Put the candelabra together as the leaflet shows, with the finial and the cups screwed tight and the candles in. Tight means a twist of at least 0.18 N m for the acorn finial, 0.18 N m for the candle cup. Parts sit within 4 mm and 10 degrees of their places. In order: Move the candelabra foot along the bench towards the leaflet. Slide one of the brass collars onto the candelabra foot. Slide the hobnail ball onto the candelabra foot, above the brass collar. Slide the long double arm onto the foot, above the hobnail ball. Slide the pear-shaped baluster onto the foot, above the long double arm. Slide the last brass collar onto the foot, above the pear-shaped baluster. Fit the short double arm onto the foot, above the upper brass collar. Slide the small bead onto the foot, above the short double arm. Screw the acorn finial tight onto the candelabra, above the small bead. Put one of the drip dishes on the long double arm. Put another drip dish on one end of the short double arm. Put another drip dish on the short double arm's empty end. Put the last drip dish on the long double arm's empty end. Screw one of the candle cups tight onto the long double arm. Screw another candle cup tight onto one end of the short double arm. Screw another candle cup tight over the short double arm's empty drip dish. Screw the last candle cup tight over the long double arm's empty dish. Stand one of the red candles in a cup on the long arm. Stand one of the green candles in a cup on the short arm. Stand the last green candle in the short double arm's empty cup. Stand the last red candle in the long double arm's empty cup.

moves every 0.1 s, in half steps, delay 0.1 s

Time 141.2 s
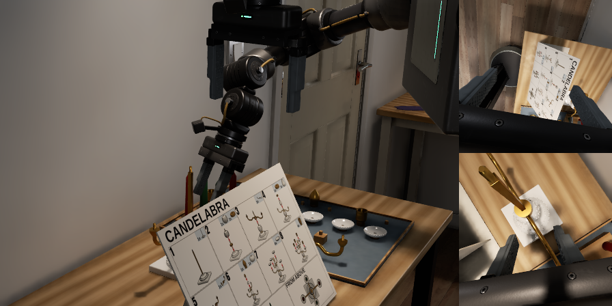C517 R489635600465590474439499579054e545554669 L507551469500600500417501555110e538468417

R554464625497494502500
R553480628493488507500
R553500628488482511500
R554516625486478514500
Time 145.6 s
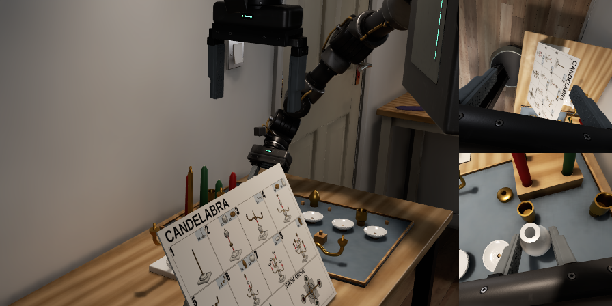C517 R520660670464571439414500552041e580558686 L507551469500600500417500555110e538468417

hold
R501476494
R501448487
R501420468
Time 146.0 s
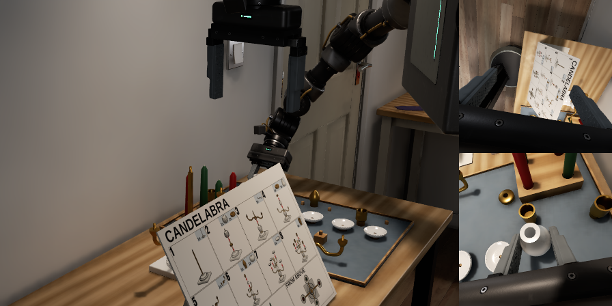C517 R520658670464571439414500552041e581557687 L507551469500600500417501555110e538468417

R500406442
R494402415
R488404398
R478412387e509458511
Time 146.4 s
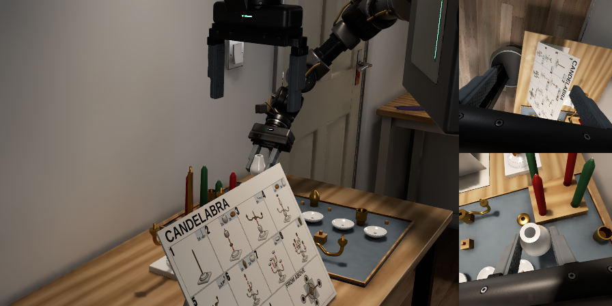C517 R519640657463571440414500552041e588544693 L507551469500600500417501555110e538468418

R469418384e491474504
R459426383
R452430383
R444434386
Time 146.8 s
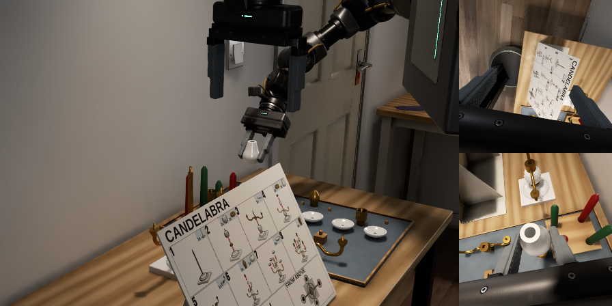C517 R512624634464571439414500552041e588538694 L507551469500600500417501555110e538468418

R437438391
R430442391
R425450394
R422456401e399510456
